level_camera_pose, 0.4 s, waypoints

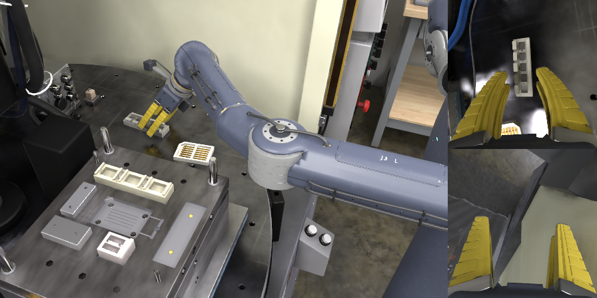R 158 407 1265, 0 100 0, -4 0 -100, 110. L -185 723 868, -53 84 12, 40 12 91, 54. Camera 750, 0 69 73, 100 0 0
R540602566500600500496500400110 L454681467447584512540512591054

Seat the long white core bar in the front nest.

L453677467448585513541511590054
